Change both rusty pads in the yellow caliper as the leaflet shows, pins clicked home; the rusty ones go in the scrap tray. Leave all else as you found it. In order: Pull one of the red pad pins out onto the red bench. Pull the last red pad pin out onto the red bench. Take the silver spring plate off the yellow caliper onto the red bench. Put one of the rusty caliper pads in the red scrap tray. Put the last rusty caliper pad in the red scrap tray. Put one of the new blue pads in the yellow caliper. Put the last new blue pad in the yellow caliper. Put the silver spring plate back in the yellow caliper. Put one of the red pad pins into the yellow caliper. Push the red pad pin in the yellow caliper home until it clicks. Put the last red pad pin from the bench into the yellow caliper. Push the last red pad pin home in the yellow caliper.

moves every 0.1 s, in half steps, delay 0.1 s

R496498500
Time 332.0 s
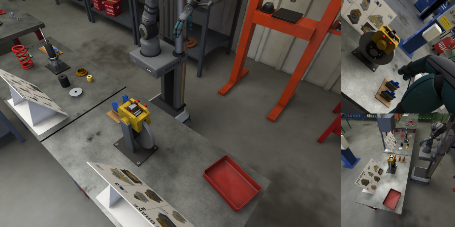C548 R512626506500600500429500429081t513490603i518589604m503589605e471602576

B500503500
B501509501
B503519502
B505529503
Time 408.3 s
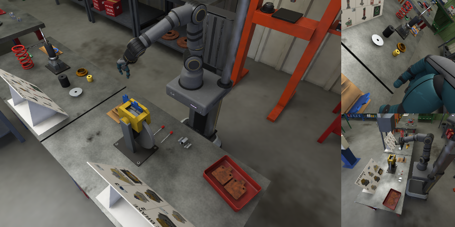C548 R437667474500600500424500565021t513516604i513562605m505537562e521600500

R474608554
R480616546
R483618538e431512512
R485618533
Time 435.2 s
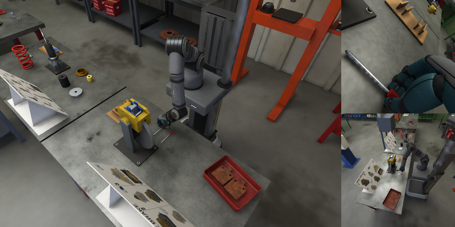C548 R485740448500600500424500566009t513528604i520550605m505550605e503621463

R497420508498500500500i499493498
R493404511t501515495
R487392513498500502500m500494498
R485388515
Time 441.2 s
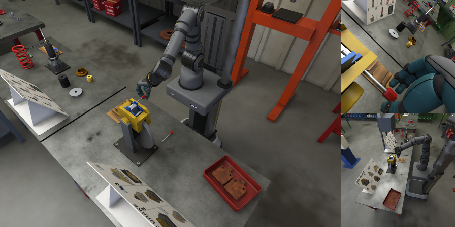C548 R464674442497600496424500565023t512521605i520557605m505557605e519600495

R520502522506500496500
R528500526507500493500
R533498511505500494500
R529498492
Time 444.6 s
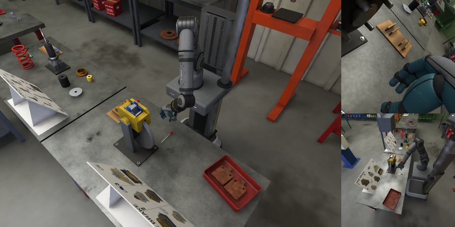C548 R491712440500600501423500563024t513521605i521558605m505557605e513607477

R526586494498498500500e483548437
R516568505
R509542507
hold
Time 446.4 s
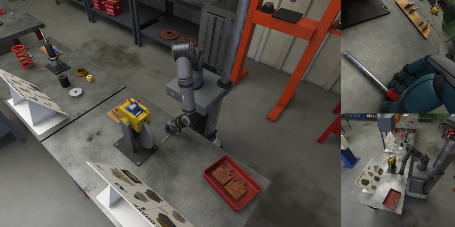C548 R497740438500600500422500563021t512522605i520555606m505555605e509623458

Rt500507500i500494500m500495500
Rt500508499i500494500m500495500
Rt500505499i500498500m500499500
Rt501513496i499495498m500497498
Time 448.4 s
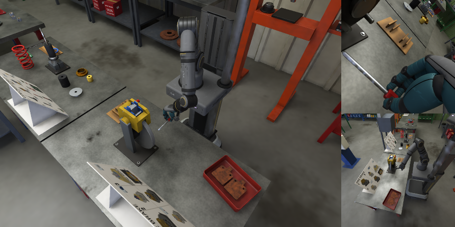C548 R493712442500600499422501563009t512527605i521548605m505548605e515606479

R476386520
R476386520
R475388518500500502500
R469398509
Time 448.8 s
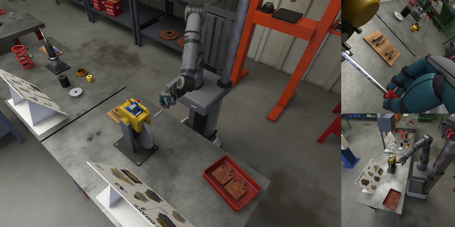C548 R489691446499600497423501564009t512527605i521548605m505548605e523600496

R464414497498500502500
R462444481
R465472471
R476492476
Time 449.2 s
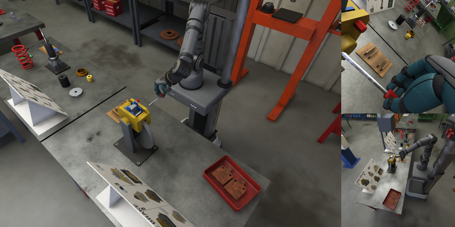C548 R484676446498600496423501563009t512527605i521548605m505548605e527600503

hold
R496500498
hold
hold
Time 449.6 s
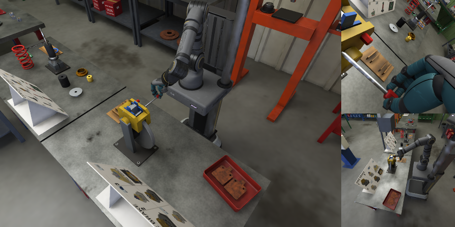C548 R480674443498600497423500564009t512527605i521548605m505548605e525600500

R498500498
R494500497502504500500
R492500495502508500500
R489502493502508498500
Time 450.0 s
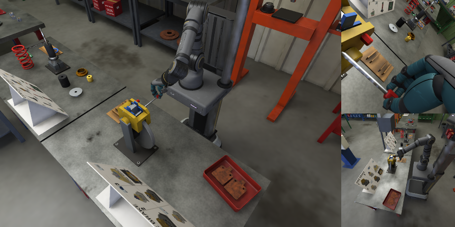C548 R480674443497600497423500564009t512527605i521548605m505548605e525600500

R489500491
R489500491
R489500491
R489500491
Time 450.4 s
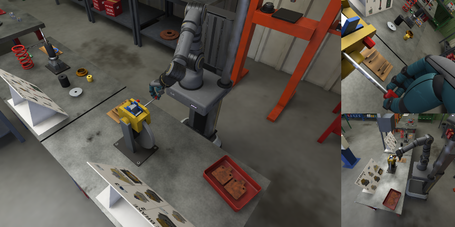C548 R478674441498600498425500567009t512527605i521548605m505548605e523600497

R491500491
R491498491
R489498489
R489500491
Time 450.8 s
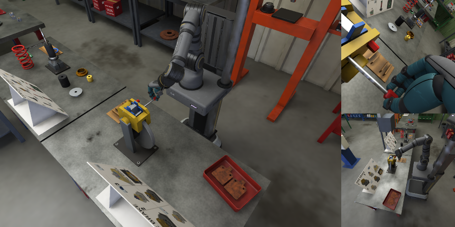C548 R477674439498600498425500567009t512527605i521548605m505548605e521600495

R489500491
R489500491
R489500491
R489500491
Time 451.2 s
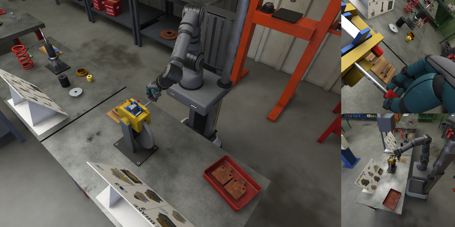C548 R475674437498600498425500567009t512527605i521548605m505548605e520601493

R491500491
R491498491
R491500491
R489500491
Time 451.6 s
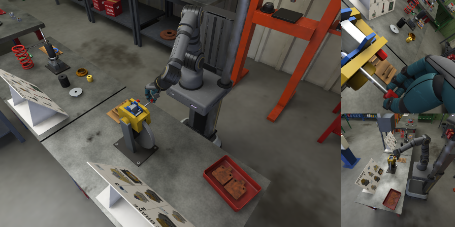C548 R474674435498600498425500567009t512527605i521548605m505548605e519601492

R489500489
R489498489
R500500502
hold
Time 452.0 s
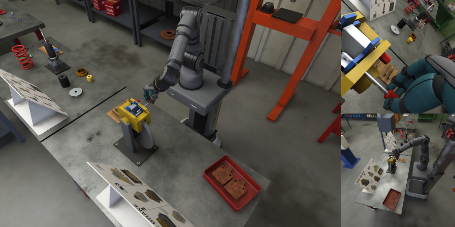C548 R473674434498600498426500567009t511527605i520548605m505548605e517602490

hold
hold
Rm500493496
hold
Rt501511497i498495498m500495498
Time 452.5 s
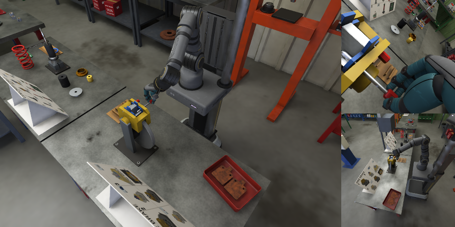C548 R473674434498600498425500567009t512527605i521548605m505548605e518602491

R500498504t500502500i500499500m500499500
Rt500499500i500501500m499501500
Rt500499500i500502500m499502500
Rt500499499i500502500m500502500
Rt500498499i500503500m500503500
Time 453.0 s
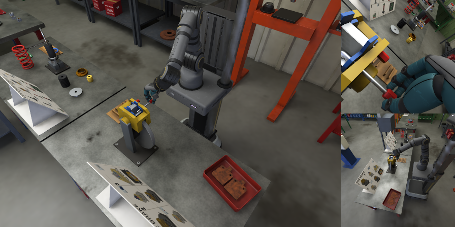C548 R473674435498600498425500567013t513525605i521550606m505550605e518601491

Rt500494499i500507500m500507500
Rt500496500i500507500
Rt500498500
R500500502m501502500
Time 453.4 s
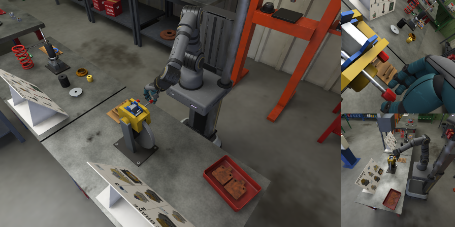C548 R473674435498600498425500567023t513520604i521556606m505556605e518601491

R507502507
R513502515502500500500
R524500524504498498500
R530500522504498496500
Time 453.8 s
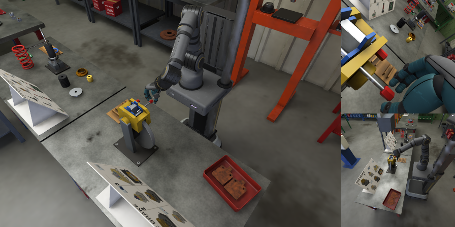C548 R474674436498600498425500567025t513520605i521558606m506558605e519601492

R534498503
R527498484502498498500
R508500471i499500500
R488500471
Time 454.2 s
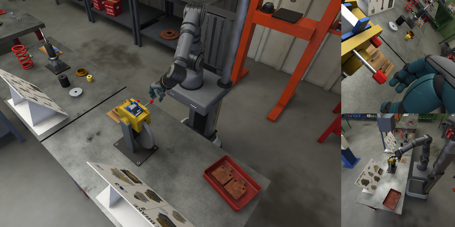C548 R480674437500600500425500566025t513520605i521558606m506558605e521601494

R478500472
R474500472
R471500468
R467500467
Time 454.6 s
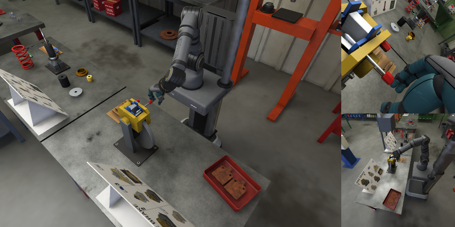C548 R479674433500600501425500566025t513520605i518558606m506558605e518602489

R469500466
R471500470i503500499
R476500474
R480502480
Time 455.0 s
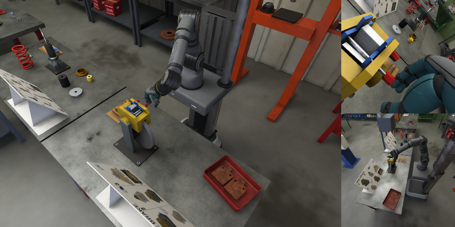C548 R475674428500600500425500566025t513520605i518557605m506558605e515604485

R485500485i503500500
Ri504500501
hold
hold
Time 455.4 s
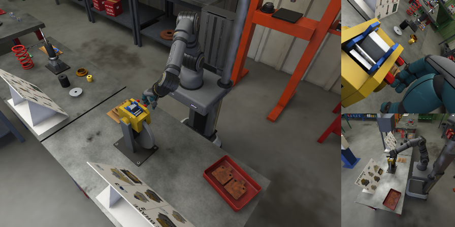C548 R473674426500600501425500566025t513520605i519557605m506558605e513605483

Ri504501500
R498500498t500496500i504506500m500504500
R511500515t500490500i505513500m500510500
R529492532t500488500i505518500m500512500
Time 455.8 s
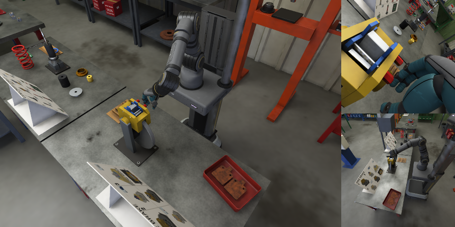C548 R473674427500600500425500566028t513519605i521558605m506560605e513604483

R546476546i505517499
R558454547i498505500
R560434541i495498500
R555428534i495495501
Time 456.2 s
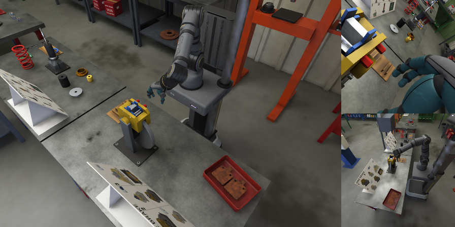C548 R482669434500600500424500565052t513508605i524575605m506570605e520601491

R544434524
R531452515
R517474509
hold
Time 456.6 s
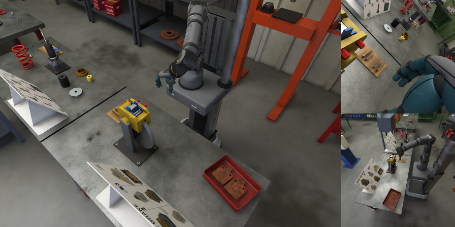C548 R490658438500600500424500565050t513508605i520570606m506571605e525600500

R498498500
hold
hold
R498500500
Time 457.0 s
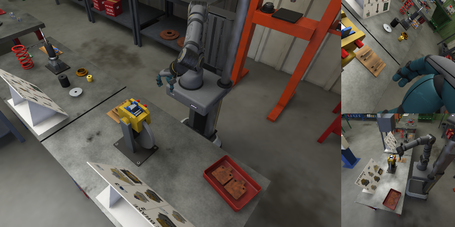C548 R490657439500600500424500565050t513508605i520570606m506571605e526600500

hold
hold
hold
hold
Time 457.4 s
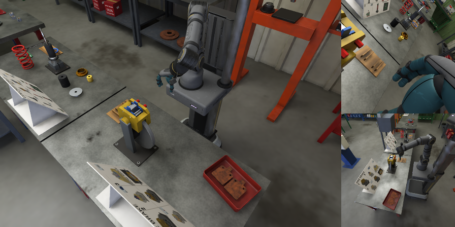C548 R490657439500600500424500565050t513508605i520570606m506571605e526600500

hold
hold
hold
hold
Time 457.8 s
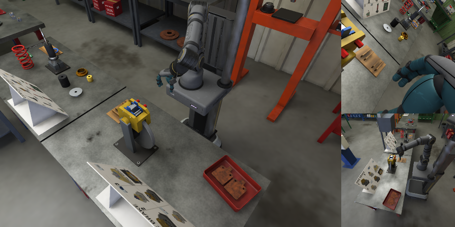C548 R490657439500600500424500565050t513508605i520570606m506571605e526600500

done
